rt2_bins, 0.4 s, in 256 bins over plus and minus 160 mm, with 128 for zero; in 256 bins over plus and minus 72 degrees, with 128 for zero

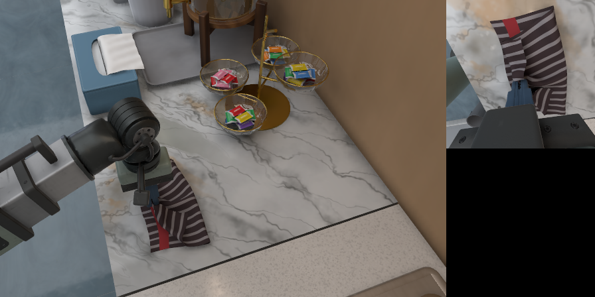R 337 490 43, 0 0 -100, 73 68 0, 3. Camera 658 142 737, -27 58 -77, 90 43 0

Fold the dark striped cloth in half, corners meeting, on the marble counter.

0 128 128 110 128 128 128 174
